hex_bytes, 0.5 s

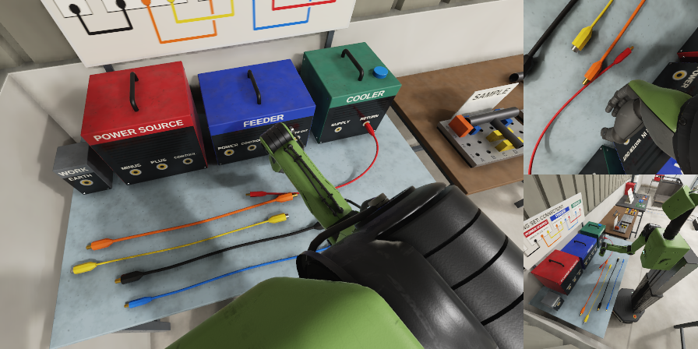R 116 678 471, 71 57 40, -63 77 2, 31, tips 15 24 124, 24 69 125, 6 69 125, -10 41 66. Base. Head -33 58. Camera 800, 0 85 53, 100 0 0

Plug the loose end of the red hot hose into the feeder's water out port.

8378D67757399B3C39AE37FD7FF80D80080E80080080B80080080080C800800800800800
